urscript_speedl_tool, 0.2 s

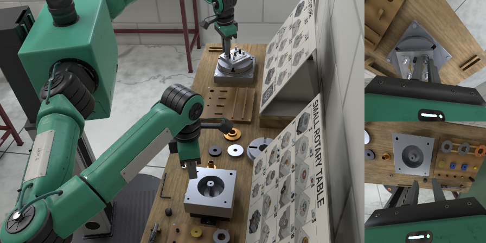R -59 702 601, 0 100 0, 7 0 -100, 30. L 82 797 1283, 0 100 0, -33 0 94, 12. Base. Camera 906, -8 67 74, 99 12 0

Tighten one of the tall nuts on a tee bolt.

speedl(in_tool([-0.001, -0.002, -0.001, 0.00, 0.00, 0.00]), a=5) # right
rq_move(185) # right
speedl(in_tool([0.004, -0.002, -0.004, 0.01, 0.00, 2.20]), a=5) # left
rq_move(255) # left
set_base([0.000, 0.000, 0.00])
